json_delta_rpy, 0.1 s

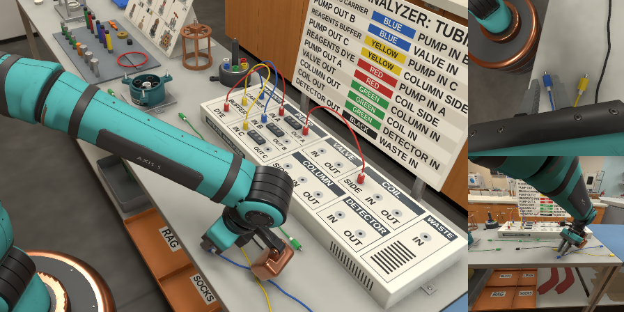R 440 -362 41, -16 50 -85, 95 30 0, 22. Camera 105 -848 769, 48 59 -65, 78 -63 0

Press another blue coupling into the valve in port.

{"arm": {"position": {"x": 0.4, "y": 0.4, "z": -3.2}}}
